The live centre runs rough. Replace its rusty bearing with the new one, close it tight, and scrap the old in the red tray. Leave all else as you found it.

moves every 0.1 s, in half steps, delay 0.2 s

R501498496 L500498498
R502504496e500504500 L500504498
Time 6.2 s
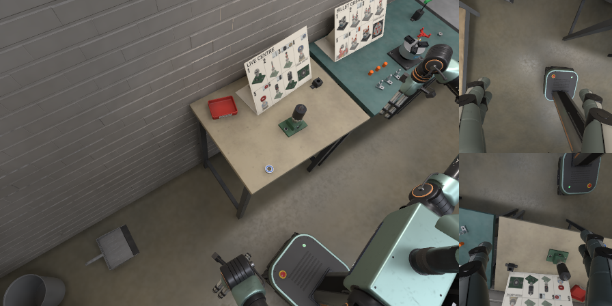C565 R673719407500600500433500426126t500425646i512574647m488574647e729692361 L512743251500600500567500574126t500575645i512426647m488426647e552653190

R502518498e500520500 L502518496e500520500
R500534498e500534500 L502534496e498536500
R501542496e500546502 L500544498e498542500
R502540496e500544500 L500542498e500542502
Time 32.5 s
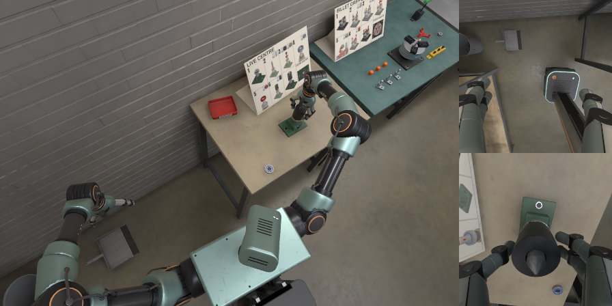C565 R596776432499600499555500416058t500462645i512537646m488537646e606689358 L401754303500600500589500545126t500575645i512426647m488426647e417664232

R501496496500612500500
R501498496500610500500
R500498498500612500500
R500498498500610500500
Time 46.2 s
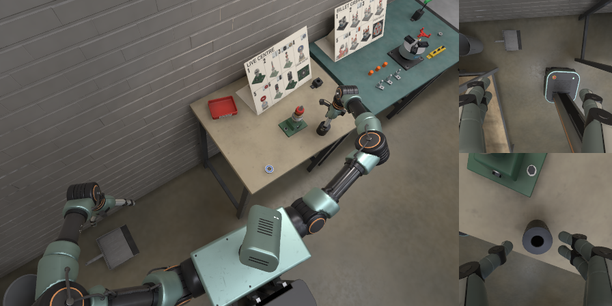C565 R629783425499600500551500586067t500458645i512542646m488542646e629702348 L402754303500600500589500545126t500575645i512426647m488426647e417664232

R430420513i500496500m500496500
R430420513t500502500i500498500m500498500
R430426511t500505500i500495500m500495500
R426440513t500500501i500499500m500499500
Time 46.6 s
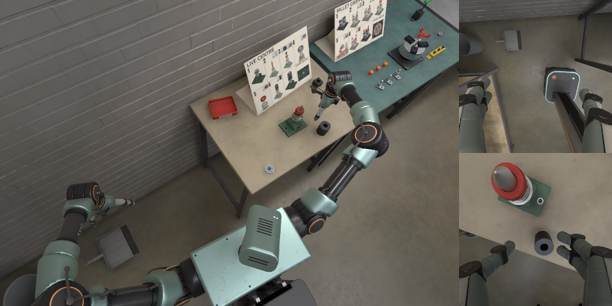C565 R614766428500600500551500586060t500462645i512539646m488539646e620690350 L401754304500600500589500545126t500575645i512426647m488426647e417664232

R424462515t500504500i500497500m500497500
R438500512t500501500i500497500m500497500
R459532507t500504500
R482550502t500501500i500499500m500500501
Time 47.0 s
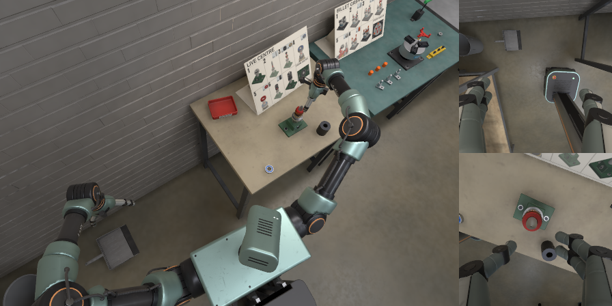C565 R598759431500600500551500586054t500464645i512536647m488536646e608683354 L401754303500600500589500545126t500575645i512426647m488426647e417664232

R496550499i500499500m500499500
R502538496t500499500
R502520496t500505500i500495500m500495500
R500508498t500512500i500488500m500488500
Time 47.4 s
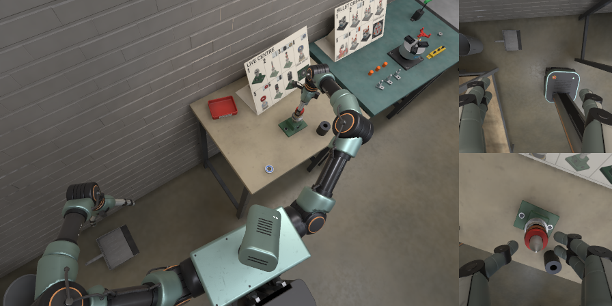C565 R596769432500600500551500586052t500466645i512534647m488535647e606686356 L402754303500600500589500545126t500575645i512426647m488426647e417664231

R498502498t500512500i500488500m500488500
Rt500507500i500492500m500492500
Rt500503499i500498499m500498499
Rt500506498i500497499m500497499
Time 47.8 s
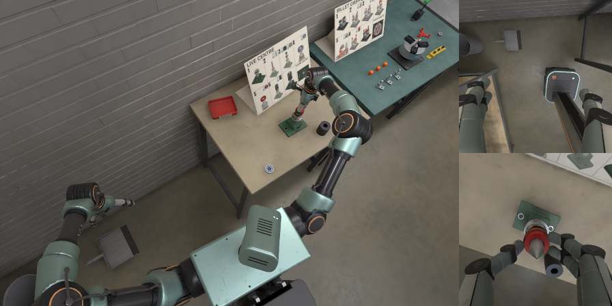C565 R596770432500600500551500586032t500475646i512524647m488525647e606686357 L401754303500600500589500545126t500575645i512426647m488426647e417664232

Rt500508497i500495498m500495498
hold
R500494498t500509497i500493498m500493498
R500484498t500508498
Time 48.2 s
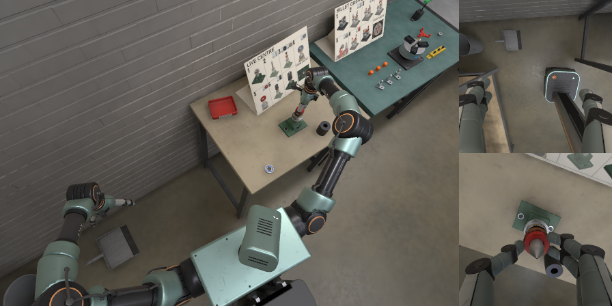C565 R596770432500600500551500586031t500476645i512524646m488524646e606686357 L401754303500600500589500545126t500575645i512426647m488426647e417664232

R501468496
R501446496
R493434489
R478444469
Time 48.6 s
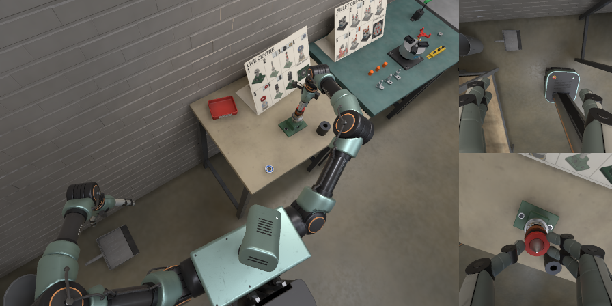C565 R596764432500600500551500586031t500477645i512524646m488524646e607684355 L401754303500600500589500545126t500575645i512426647m488426647e417664232

R464472449
R457512438
R456548436
R459570442
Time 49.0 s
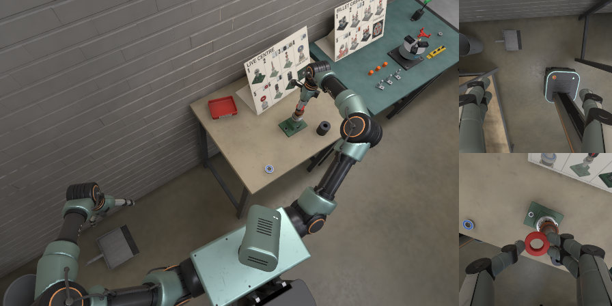C565 R589758423500600500551500586031t500477645i512524646m488524646e611679349 L401754303500600500589500545126t500575645i512426647m488426647e417664232

R464582451
R469588458
R471588458
R471588458
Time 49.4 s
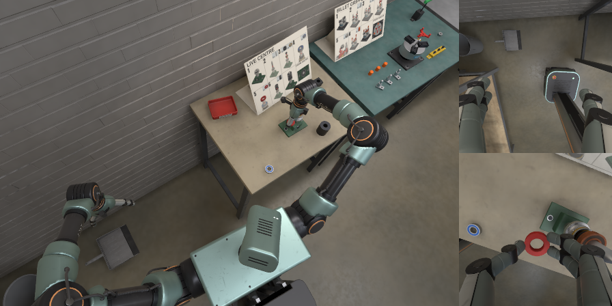C565 R581776412500600500551500586031t500477645i512524646m488524646e614682349 L401754303500600500589500545126t500575645i512426647m488426647e417664232

R473586460500500500500
R476584465
R481572473
R488558482
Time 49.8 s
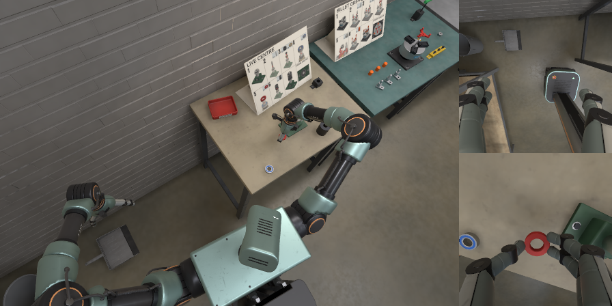C565 R575796404500600500551500586031t500477645i512524646m488524646e610686354 L401754303500600500589500545126t500575645i512426647m488426647e417664232

R497542492
R501528496
R502512498t500505498i500496499m500496499
R500504498t500501500i500499500m500499500
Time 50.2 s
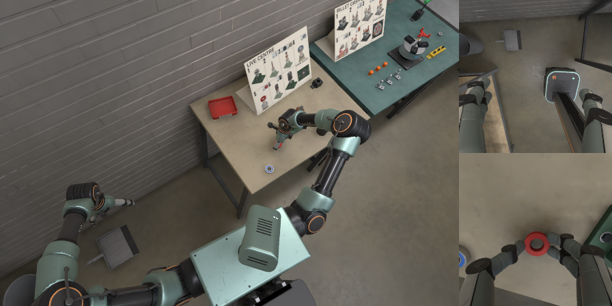C565 R573806402500600500551500586031t500477645i512524646m488524646e606689359 L401754303500600500589500545126t500575645i512426647m488426647e417664232

R501502496t500499500i500501500m500501500
Rt500498500i500503500m500503500
Rt500497500i500504500m500504500
Rt500496500i500504500m500504500
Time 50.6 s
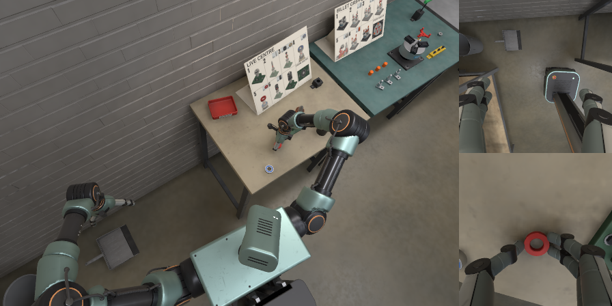C565 R573807402500600500551500586034t500475645i512525646m488526646e606689359 L401754303500600500589500545126t500575645i512426647m488426647e417664232

Ri500504500
Ri500503500m500502500
R502490500500502500500t500495500i500506500m500504500
R504466501500504500500m500504500
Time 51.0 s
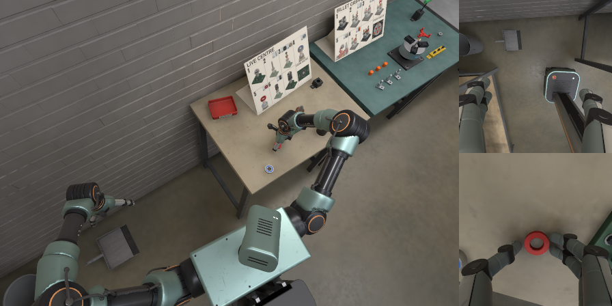C565 R573807402500600500551500586041t500471645i512529646m488529646e606689359 L401754303500600500589500545126t500575645i512426647m488426647e417664232

R507440507500508500500t500493500i500506500m500507500
R516416518500510500500i500503500m500504500
R525402529500512500500
R528398532500512500500
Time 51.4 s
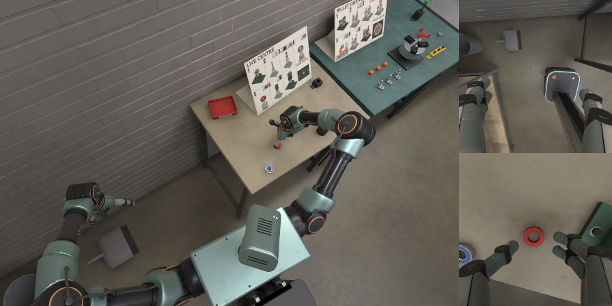C565 R575795404500600500556500583054t500464645i512535646m488535646e611686354 L401754303500600500589500545126t500575645i512426647m488426647e417664232

R532396536500512500500
R531398538500514500500
R531402540498516500500
R535404545498518498500
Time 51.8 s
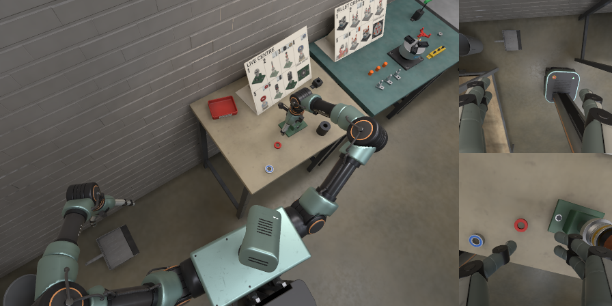C565 R581774412499600500563500577055t500463645i512535646m488535646e615682348 L401754303500600500589500545126t500575645i512426647m488426647e417664232

R542418552500518498500
R551450563500516500500
R552486565500516500500
R538530549500514498500
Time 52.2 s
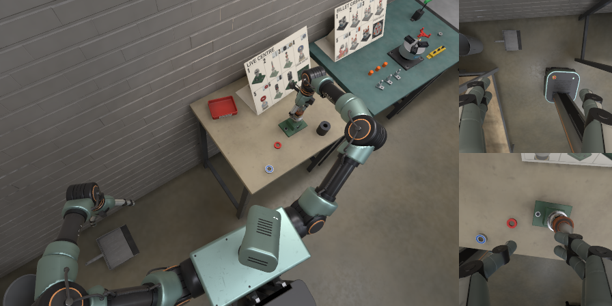C565 R590757424499600500573501568055t500463645i512535646m488535646e609679349 L401754303500600500589500545126t500575645i512426647m488426647e417664232

R523556527502514498500
R509564509502512500500
R504558499502510500500
R501538494500508498500
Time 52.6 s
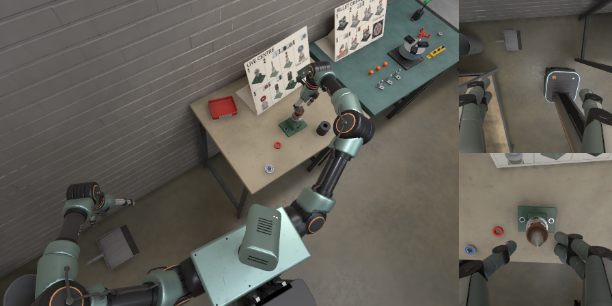C565 R596767432499600499580501560055t500463645i512535646m488535646e606685356 L401754304500600500589500545126t500575645i512426647m488426647e417664232

R501520496500508498500t500507500i500494500m500494500
R498508498t500512500i500488500m500488500
Rt500512500m500488500
Rt500501500i500499500m500499500
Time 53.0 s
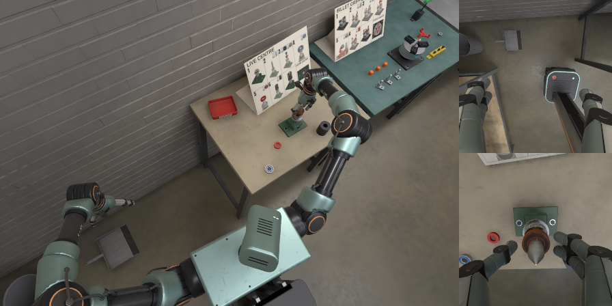C565 R596773432500600499583500556045t500469645i512531646m488530646e606687358 L401754303500600500589500545126t500575645i512426647m488426647e417664231

Rt500503499i500498500m500498500
R500498498t500507498i500495499m500496499
Rt500510497i500493498m500493498
R500494498500504500500
R500482498500512500500t500508498i500493499m500494499
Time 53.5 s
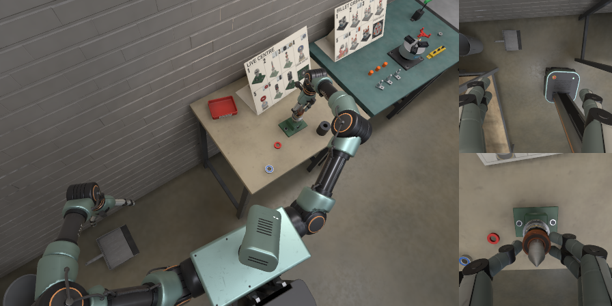C565 R596773432500600500583500556036t500473645i512527646m488526646e606687358 L401754303500600500589500545126t500575645i512426647m488426647e417664232

R500462498502520500500t500505499i500495499m500496499
R501438496502530500500
R497424492500534500500t500506499
R492422485500536500500t500507498i500494499m500495499
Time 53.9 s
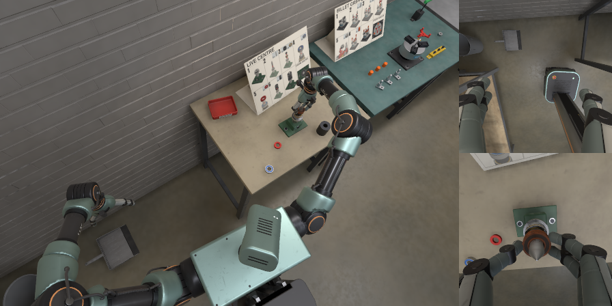C565 R596768432500600500588500547035t500474645i512526646m488526646e607685356 L401754304500600500589500545126t500575645i512426647m488426647e417664232

R485436478500534500500t500508498m500494499
R485454476500528500500t500509498i500493499
R488474480500520500500
R495488489t500508498
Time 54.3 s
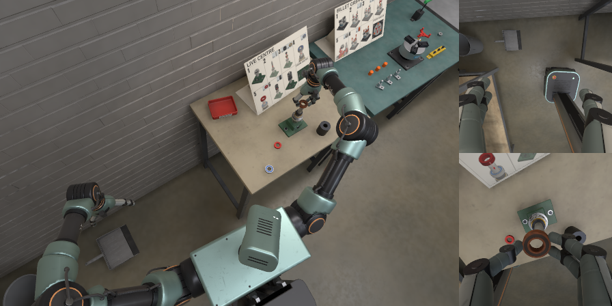C565 R594755430500600500597500525035t500474645i512526646m488526646e607680352 L401754303500600500589500545126t500575645i512426647m488426647e417664232

Ri500493498
R500498498
hold
B499500503
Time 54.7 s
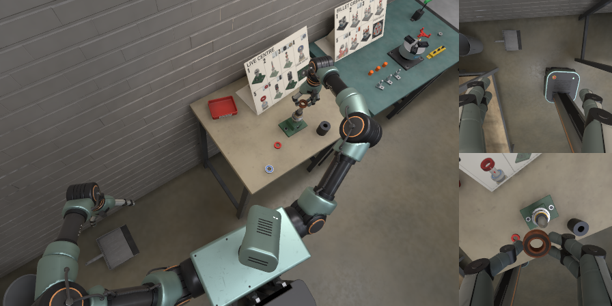C565 R593752427500600500599500516035t500474645i512526647m488526646e608678350 L401754303500600500589500545126t500575645i512426647m488426647e417664232

B494500515
B486500533
R499494492500500500500 B480500548
B477500554
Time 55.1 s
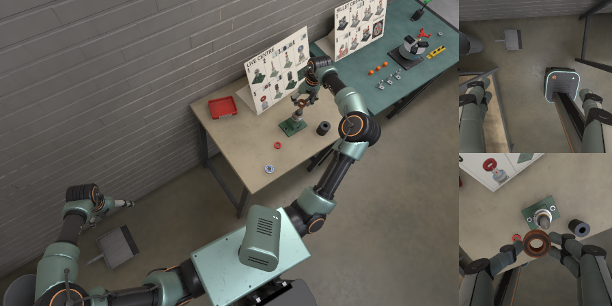C565 R588752429500600500598500519035t500474645i512526647m488526646e604678351 L401754299500600499588500548126t500575645i512426647m488426647e419664223

B479500550
B484500539
B492500521
R501506508 B503499509
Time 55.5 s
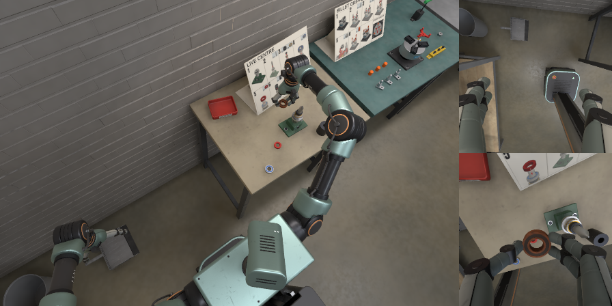C565 R565751425500600500594500534035t500474645i512526647m488526646e593678354 L400754269500600500580500561126t500575645i512426647m488426647e429664200

B518497512
B532495524
B544493534
B552493540
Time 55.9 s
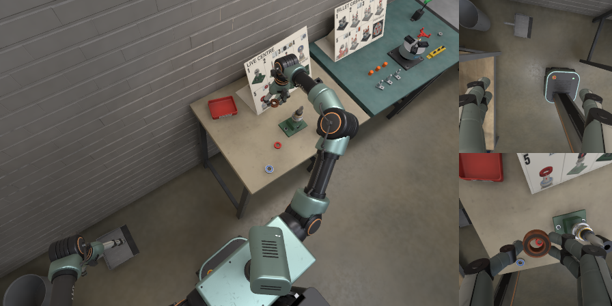C565 R556751430499600500592500538035t500474645i512526647m488526646e584678362 L398753266500600500577500564126t500575645i512426647m488426647e428664201

B555492542
B550493539
B543494534
B531496524
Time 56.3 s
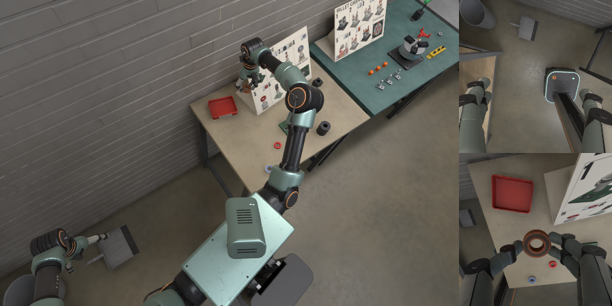C565 R520752452500600499587500549035t500474645i512526647m488526646e557678387 L383754270500600500568500573126t500575645i512426647m488426647e422664208

B516497514
hold
hold
hold
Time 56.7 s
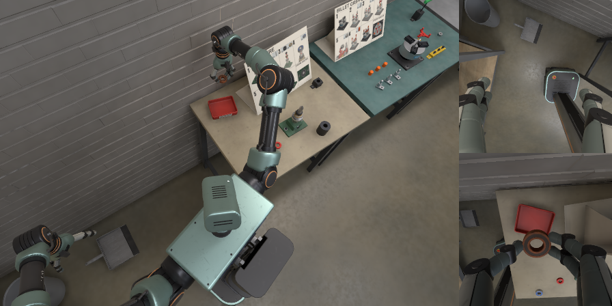C565 R500752461500600500584500555035t500474645i512526647m488526646e547678395 L375754270500600500564500577126t500575645i512426647m488426647e419664209

hold
hold
hold
hold
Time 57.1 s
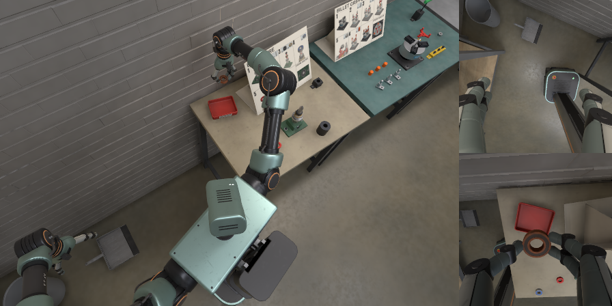C565 R502751459500600500584500555035t500474645i512526647m488526646e546678395 L377754269500600500564500577126t500575645i512426647m488426647e419664210

hold
hold
hold
R501520496
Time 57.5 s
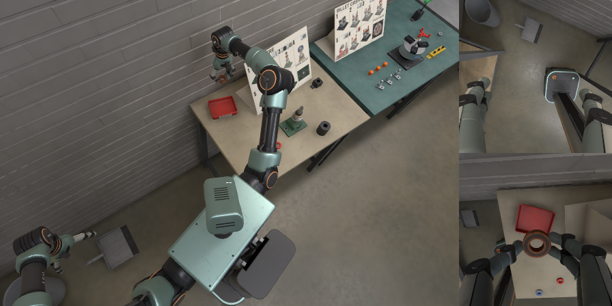C565 R502752460500600500584500555035t500474645i512526647m488526646e546678395 L376754269500600500564500577126t500575645i512426647m488426647e419664210

R499546494
R501570490
R504586486
R504594486
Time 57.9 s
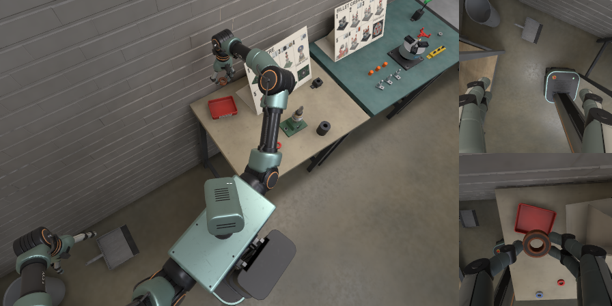C565 R501759459500600500584500555035t500474645i512526647m488526646e547681397 L376754270500600500564500577126t500575645i512426647m488426647e419664210

R502594486
R502586486
R501570490
R501552490
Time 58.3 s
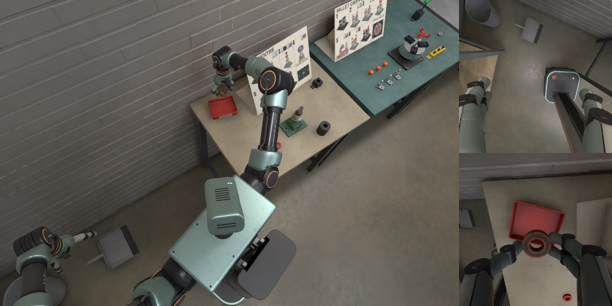C565 R502780457500600500584500555035t500474645i512526647m488526646e547688401 L376754270500600500564500577126t500575645i512426647m488426647e419664210

R501534492
R503514494
R502502496
hold
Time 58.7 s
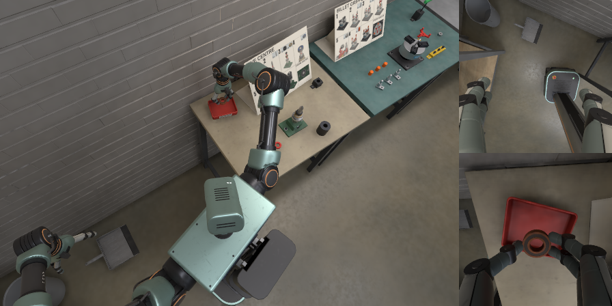C565 R502790455500600500584500555035t500474645i512526647m488526646e546691403 L376754270500600500564500577126t500575645i512426647m488426647e419664210

hold
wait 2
R500524498
R500550498
R502558498
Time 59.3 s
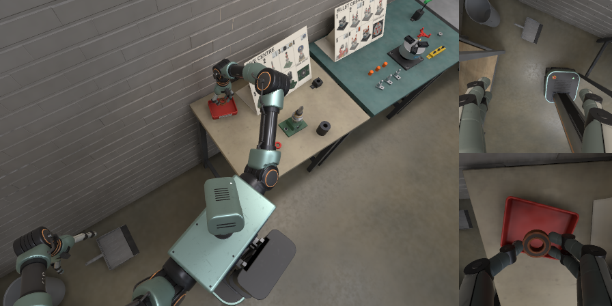C565 R502791455500600500584500555035t500474645i512526647m488526646e545691403 L376754270500600500564500577126t500575645i512426647m488426647e419664210

R502554498
R500538498
R502522498t500506499i500495499m500495499
R502508496t500502500i500498500m500498500
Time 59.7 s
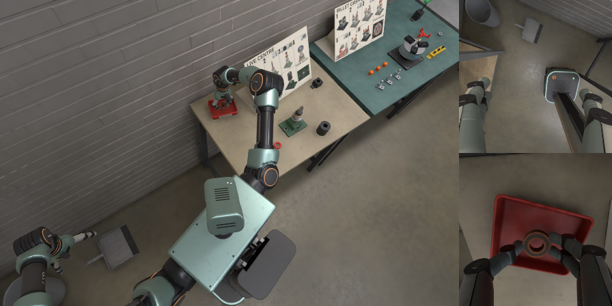C565 R502802455500600499584500555035t500474645i512526647m488526646e541695405 L376754270500600500564500577126t500575645i512426647m488426647e419664210

R501502496t500499500i500501500m500501500
Rt500498500i500502500m500502500
Rt500497500i500504500m500504500
Rt500496500i500505500m500505500
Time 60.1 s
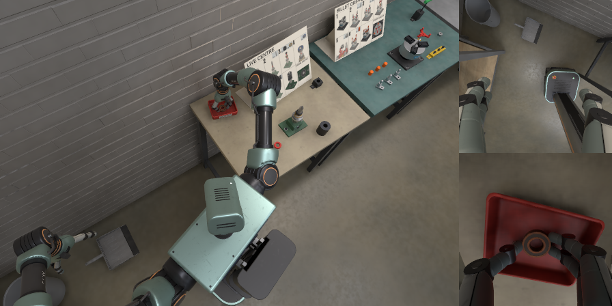C565 R502806455500600500584500555037t500472646i512527647m488526647e539697406 L376754269500600500564500577126t500575645i512426647m488426647e419664210

Rt500496500i500505500
Ri500504500
R502494498t500498500
R502484498i500501500
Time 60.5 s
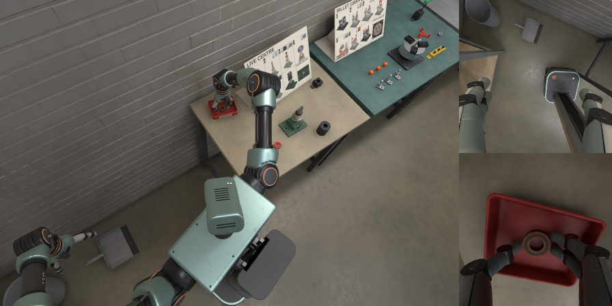C565 R502806455500600500584500555046t500468646i512532647m488531647e539697406 L376754270500600500564500577126t500575645i512426647m488426647e419664210

R501472492i500499500
R499454476
R500444456
R497446429
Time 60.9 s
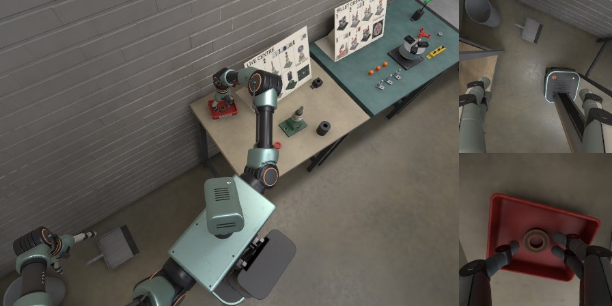C565 R502802454500600500584500555048t500467646i512533647m488532647e543694404 L376754270500600500564500577126t500575645i512426647m488426647e419664210

R495452409
R496456403500500500500
R496460407
R495464415
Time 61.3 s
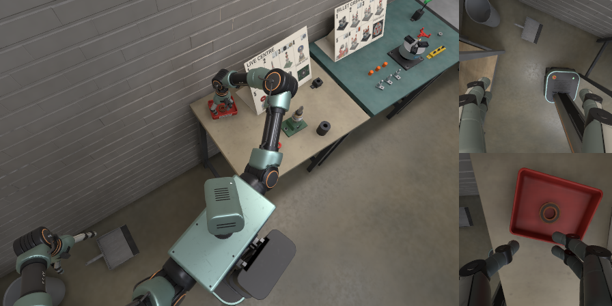C565 R501791439500600501584500555048t500467646i512532647m488532647e559690400 L376754269500600500564500577126t500575645i512426647m488426647e419664210

R497472429
R499478447
R501486464
R502492482
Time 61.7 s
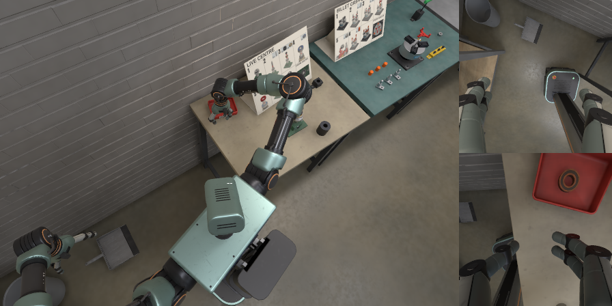C565 R500784422500600501584500555048t500467646i512532647m488532647e568691396 L376754269500600500564500577126t500575645i512426647m488426647e419664210

hold
hold
hold
B498500495
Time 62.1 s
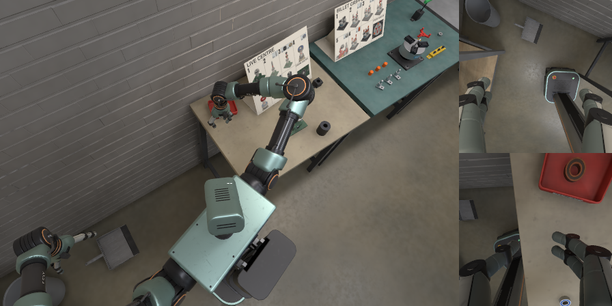C565 R500783419500600500584500555048t500467646i512532647m488532647e569691396 L376754270500600500564500577126t500575645i512426647m488426647e419664210

B492501483
B485502466
B478503452
B473504442
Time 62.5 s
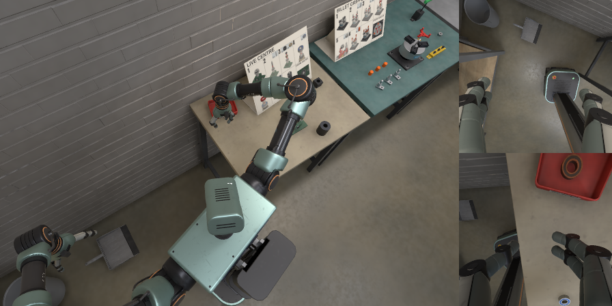C565 R506783418500600500586500552048t500467646i512532647m488532647e578691391 L377754273501600500566500575126t500575645i512426647m488426647e418664212

B470504435
B469505431
B471504436
B475504443
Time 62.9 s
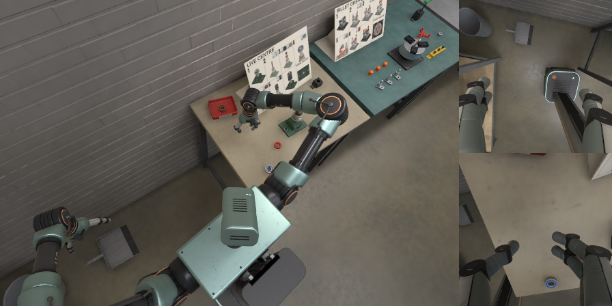C565 R541783407500600500594500535048t500467646i512532647m488532647e607692366 L388754288500600500579500561126t500575645i512426647m488426647e416664222

B480503454
B487502471
B494501486
hold
